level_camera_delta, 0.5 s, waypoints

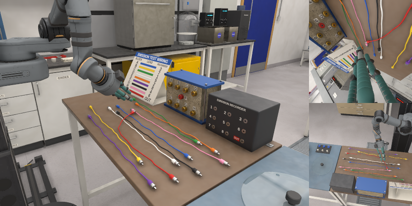R -125 349 952, 39 62 68, -24 78 -58, 28. Base. Camera 473, 0 37 93, 100 0 0

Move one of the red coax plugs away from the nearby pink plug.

R474533515501511507500 B500500500
